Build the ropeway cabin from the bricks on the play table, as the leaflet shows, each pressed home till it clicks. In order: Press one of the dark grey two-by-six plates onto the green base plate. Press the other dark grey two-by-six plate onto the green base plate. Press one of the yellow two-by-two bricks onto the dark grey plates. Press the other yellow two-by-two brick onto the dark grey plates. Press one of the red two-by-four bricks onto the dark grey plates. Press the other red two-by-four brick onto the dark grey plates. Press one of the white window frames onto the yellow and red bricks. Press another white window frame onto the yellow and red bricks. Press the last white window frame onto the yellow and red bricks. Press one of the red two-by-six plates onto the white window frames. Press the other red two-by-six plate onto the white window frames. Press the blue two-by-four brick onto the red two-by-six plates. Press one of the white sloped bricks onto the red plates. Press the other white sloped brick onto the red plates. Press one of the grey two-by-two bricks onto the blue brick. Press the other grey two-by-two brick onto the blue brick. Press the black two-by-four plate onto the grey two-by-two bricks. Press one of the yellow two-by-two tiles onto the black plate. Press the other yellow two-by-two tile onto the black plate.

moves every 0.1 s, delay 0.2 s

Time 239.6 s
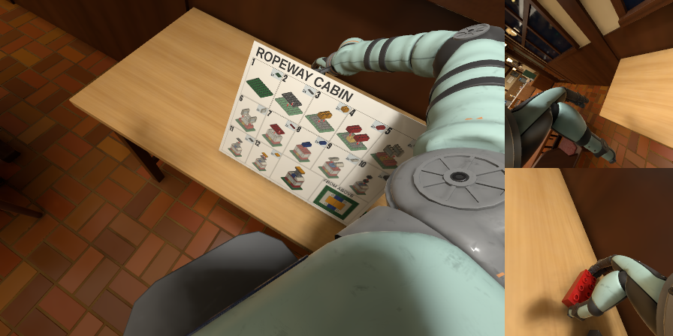C565 R572642403500600500490500600059t513503605i518574605m503575605e592553323 L453526312500600500550500413081t513510603i518411604m503410605e414484235 E470555

R501487498
R499478498
R498469498
R498461498
R498455498
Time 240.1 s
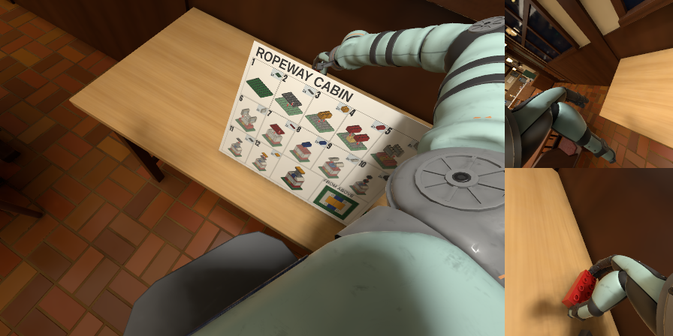C565 R572635403500600500490500600059t512503605i517574605m503575605e594550322 L453526312500600500550500413081t513510603i518411604m503410605e414484235 E470555

R499453497
R501453496
R502453495
R503453493
R503453491
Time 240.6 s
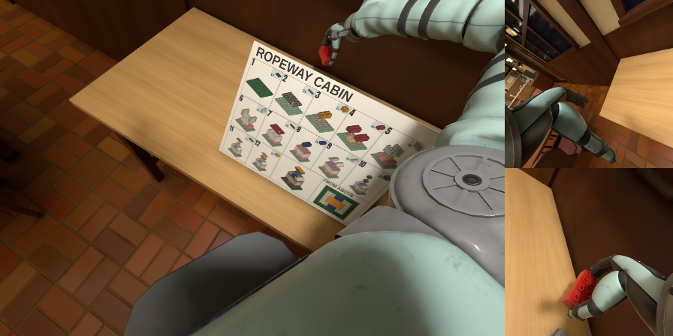C565 R572611402500600501490499600059t512503605i517574605m503575605e600538317 L453526312500600500550500413081t513510603i518411604m503410605e414484235 E470555

R503454489
R503453488
R504452488
R504453488
R503456487
